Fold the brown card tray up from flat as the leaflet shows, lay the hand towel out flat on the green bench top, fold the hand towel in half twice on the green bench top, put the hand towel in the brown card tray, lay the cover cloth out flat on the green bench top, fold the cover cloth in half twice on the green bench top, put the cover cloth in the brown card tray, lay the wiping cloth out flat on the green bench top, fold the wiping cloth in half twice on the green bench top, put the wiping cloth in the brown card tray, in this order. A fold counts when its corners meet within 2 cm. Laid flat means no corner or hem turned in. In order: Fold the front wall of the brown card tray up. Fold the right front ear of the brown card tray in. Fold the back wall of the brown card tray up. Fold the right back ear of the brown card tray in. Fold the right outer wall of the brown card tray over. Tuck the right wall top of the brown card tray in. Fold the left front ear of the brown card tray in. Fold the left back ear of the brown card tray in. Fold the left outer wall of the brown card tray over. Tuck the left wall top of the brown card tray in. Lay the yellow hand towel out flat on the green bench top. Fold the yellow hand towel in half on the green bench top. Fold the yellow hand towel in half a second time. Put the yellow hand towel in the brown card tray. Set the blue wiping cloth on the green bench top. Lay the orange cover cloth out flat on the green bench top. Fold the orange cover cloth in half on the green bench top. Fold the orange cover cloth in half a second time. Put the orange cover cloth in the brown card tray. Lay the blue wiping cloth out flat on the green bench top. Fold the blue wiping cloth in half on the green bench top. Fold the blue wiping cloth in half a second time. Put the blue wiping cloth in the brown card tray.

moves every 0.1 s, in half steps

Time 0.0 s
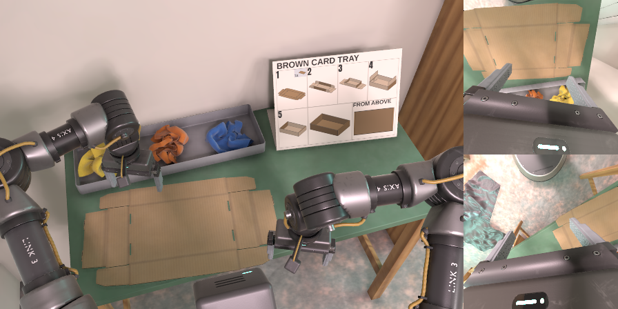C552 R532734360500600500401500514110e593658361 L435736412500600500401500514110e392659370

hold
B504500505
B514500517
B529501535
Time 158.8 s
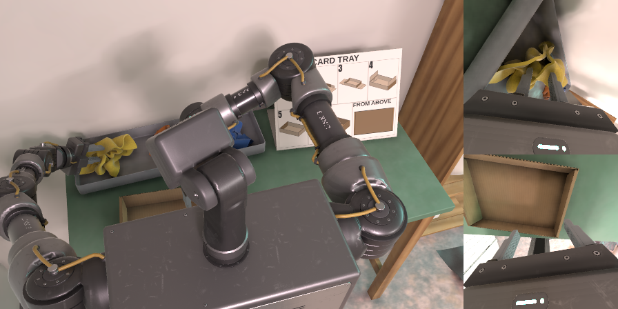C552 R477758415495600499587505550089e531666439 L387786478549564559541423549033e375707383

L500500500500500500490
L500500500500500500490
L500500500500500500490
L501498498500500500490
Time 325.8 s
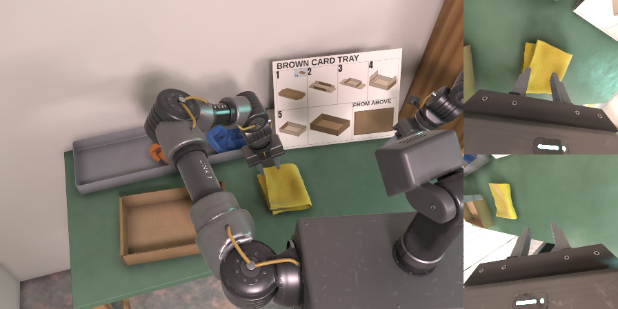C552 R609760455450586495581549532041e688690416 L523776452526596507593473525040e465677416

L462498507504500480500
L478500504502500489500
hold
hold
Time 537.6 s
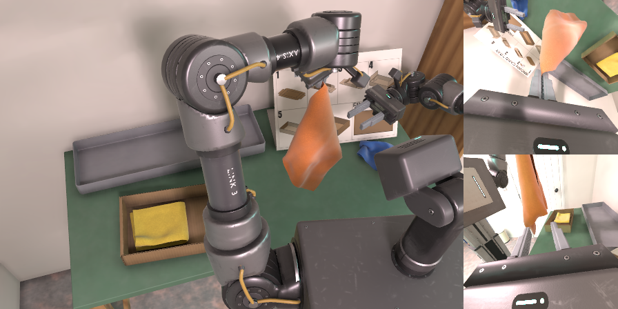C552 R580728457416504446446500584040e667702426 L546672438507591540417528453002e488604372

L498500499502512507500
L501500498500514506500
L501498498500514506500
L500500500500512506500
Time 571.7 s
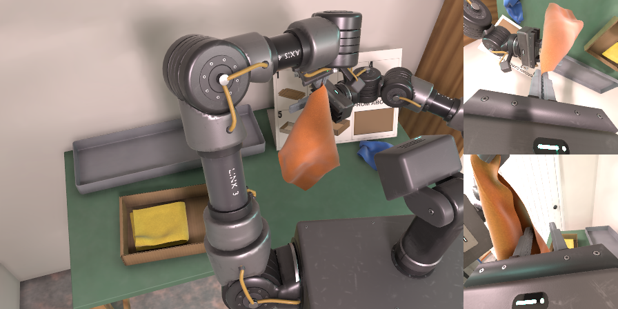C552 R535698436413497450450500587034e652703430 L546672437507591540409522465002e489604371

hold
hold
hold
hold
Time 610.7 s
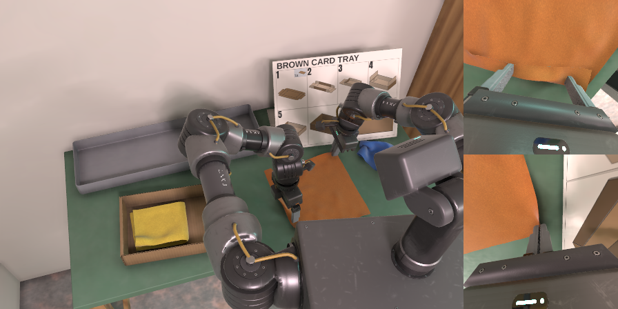C552 R580795482488599505475493596001e618697431 L537797433507600502537500407104e479698422

R500500500500500500514
hold
hold
hold
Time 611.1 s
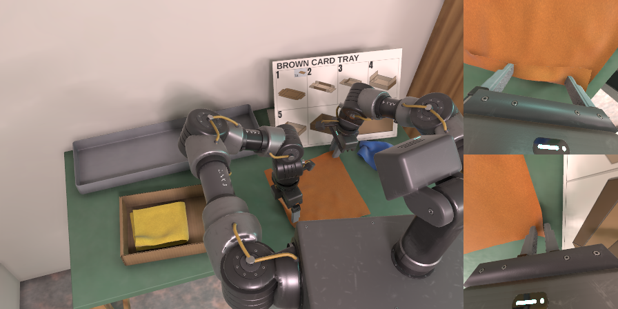C552 R579795482489599504475493596015e618697431 L537797433507600502537500407104e479698422

R501500498499500502510
hold
R502498501500500500503
R502488504
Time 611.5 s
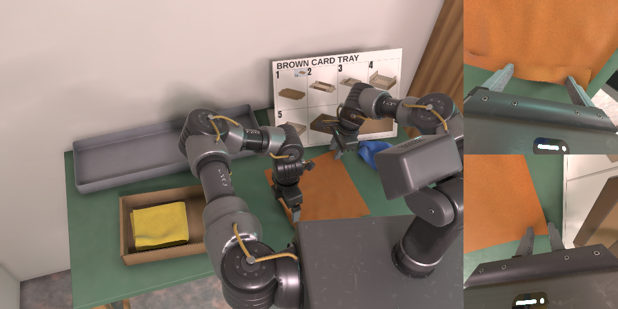C552 R580795482488599504475493597028e619697431 L537797433507600502537500407104e479698422

R505470507500500500509
R506466502
R505474491500500500523 L500498500
R504488461496500499500 L500496500
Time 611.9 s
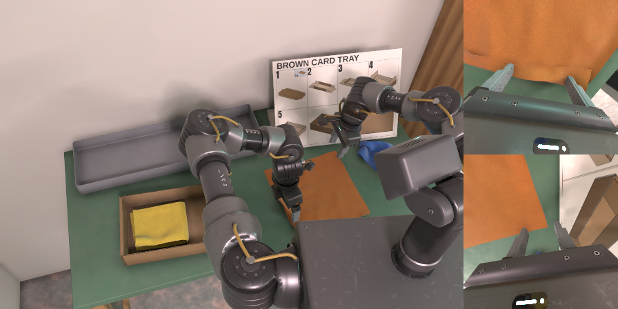C552 R580790482488599504475493597052e621693432 L537797433507600502537500407104e479698422

R507494424494500498530 L500490500
R512498401491500498500 L503486500499494502500
R513500397493498499519 L510486504499486504500
R512512407 L515492505498480506500
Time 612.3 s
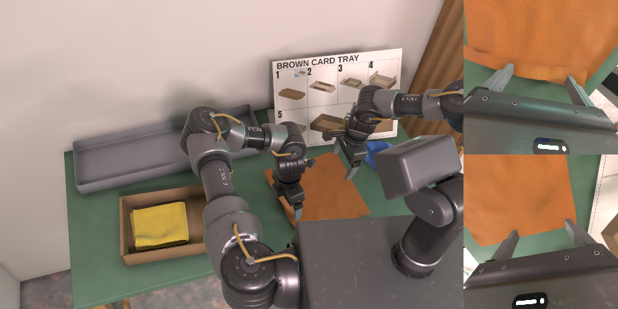C552 R582789465489599500474497597094e633688433 L537794433506600502541500409104e481697422

R510524424496500499506 L515498507496478507500
R506530444 L510504506498482506500
R504530459496500499500 L505510504
R500526473 L500512500
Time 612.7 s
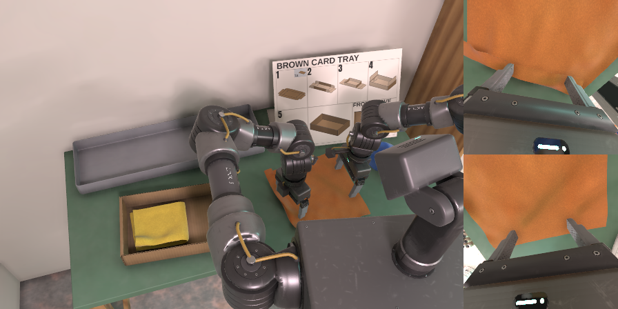C552 R584795452490599498474500597100e638691433 L539795434501600501552500414104e486697423

R499520486 L500510500
R498514496 L501508498
R502510501 L501508498
R502508501
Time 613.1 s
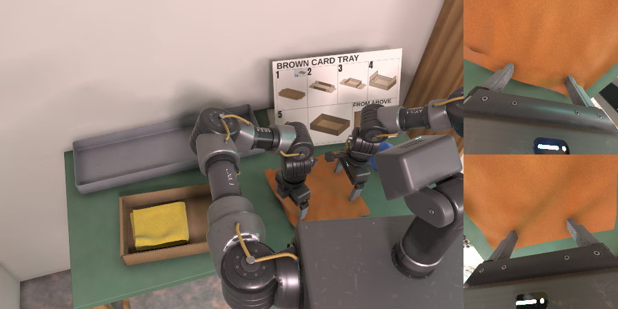C552 R584797451490599497474500597100e638693432 L540797434502600501552500414104e486699423

hold
L496502499e502494501
L489502498500502500500
L483500496500504500500
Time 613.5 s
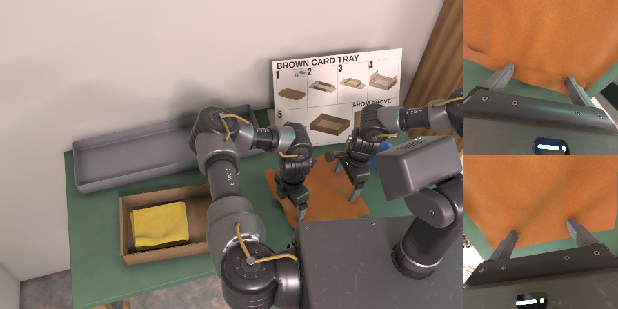C552 R584797451490599497474500597100e638693432 L538797433502600501551500414104e486698423

L480500493500506500500
L478502492
L477502493500504500500
L475502492500504500500
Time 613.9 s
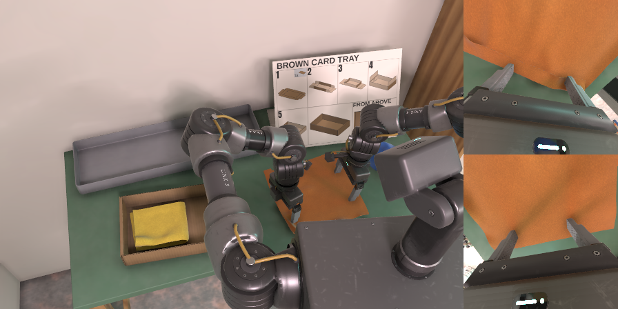C552 R584797451490599497474500597100e638693432 L534797431502600501548500412104e481698422

L477502490499506502500
L477502490499506502500
L478502492500506500500
L481502494
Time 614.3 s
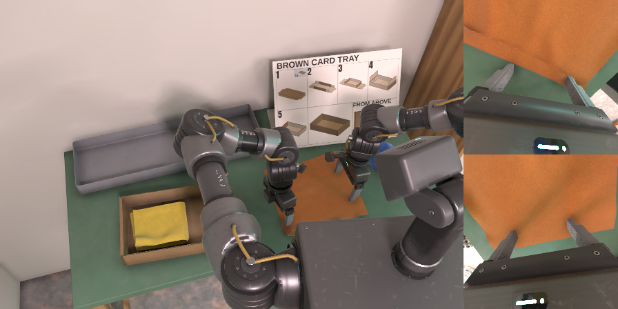C552 R584797451490599497474500597100e638693432 L529797429502600501544500410104e477697421

hold
hold
hold
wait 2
L493500496
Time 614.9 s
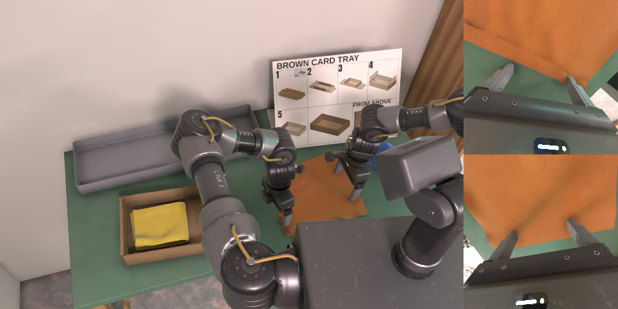C552 R584797451490599497474500597100e638693432 L529797429502600501544500410104e475697421

L485500495
L480500493
L478500492500502500500
L477500490
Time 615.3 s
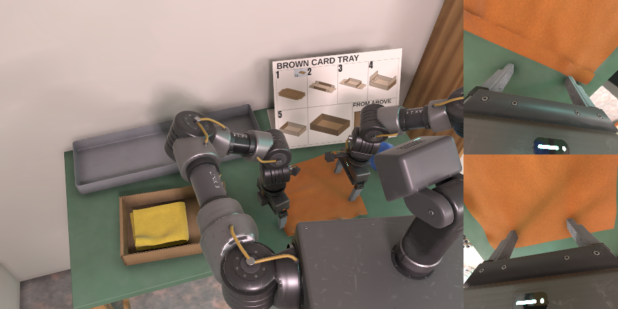C552 R584797451490599497474500597100e638693432 L524797427502600501544500410104e472697419

L478500489
L479502490
L478502492
L478500492
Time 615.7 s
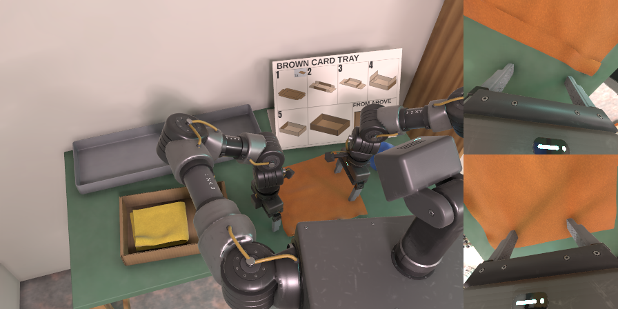C552 R584797451490599497474500597100e638693432 L520797425502600501544500410104e467697418

L478498492
L481496491
L482492493
L484486494
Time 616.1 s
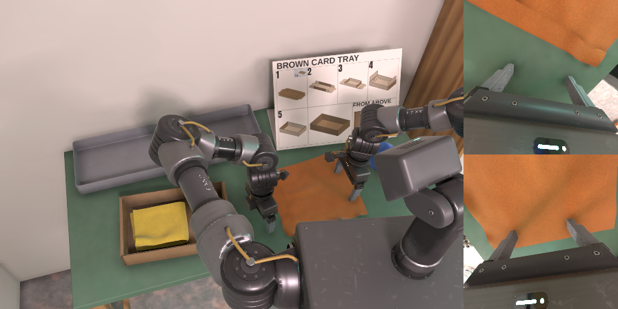C552 R584797451490599497474500597100e638693432 L516796423502600501544500410104e463696416

L485480495
L491486498
hold
L500500500
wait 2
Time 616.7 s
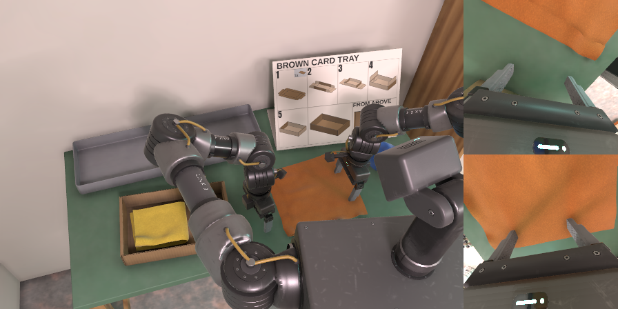C552 R584797451490599497474500597100e638693432 L514794422502600501544500410104e461694415

L512492508500502500500
L527484515500504500505
L544480525501508498500
L556484530501512498503
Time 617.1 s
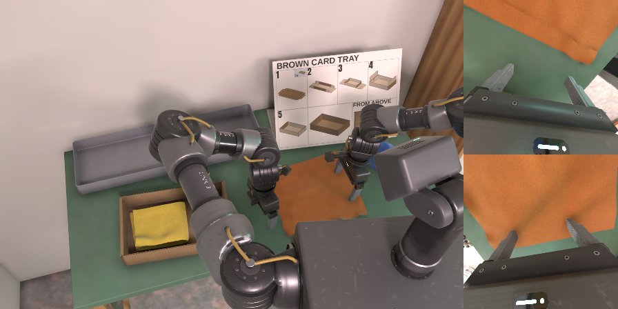C552 R584797451490599497474500597100e638693432 L519791425502600501541500409108e465693417

L565492538501514498500e558490524
L568502543501516498500
L565512544500514500500
L559522538500512500500
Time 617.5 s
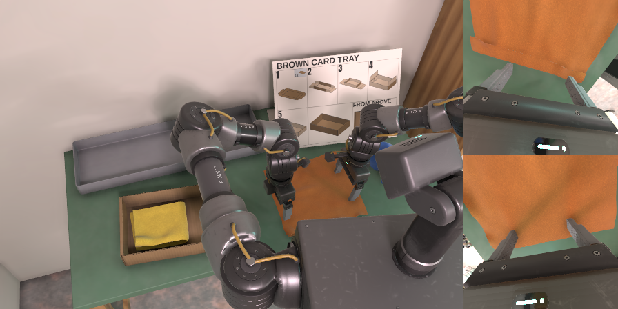C552 R584797451490599497474500597100e637693432 L532791433503600501532500405107e478692422

L548522534500510500500
L534522525500508500500
L518518513
L507518504501502498500
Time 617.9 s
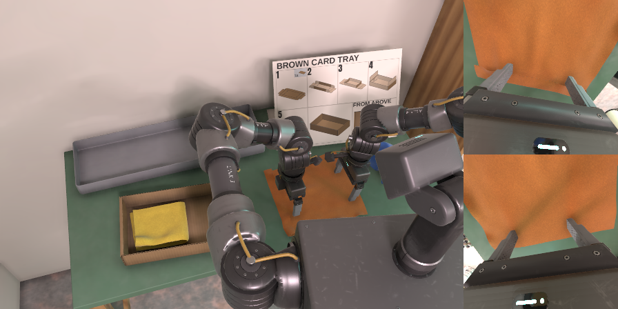C552 R584797451490599497474500597100e637693432 L539795438503600501526500404107e487695423

L499514502
L496510502
L497508503
L499506502
